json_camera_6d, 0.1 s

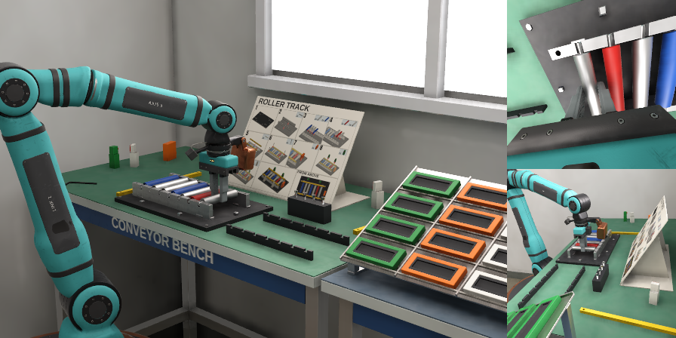R -95 76 2225, 1 97 25, -71 -17 68, 24. Base. Camera 1508, -1 -97 -25
{"arm": {"position": [-0.095, 0.076, 2.225], "rotation": [-0.702, 0.186, -0.688, -0.713, -0.172, 0.680], "gripper": 0.024}, "base": [0.000, 0.000, 0.000]}

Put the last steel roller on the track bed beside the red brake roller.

{"arm": {"position": [-0.095, 0.079, 2.226], "rotation": [-0.702, 0.185, -0.688, -0.713, -0.172, 0.680], "gripper": 0.039}, "base": [0.000, 0.000, 0.000]}
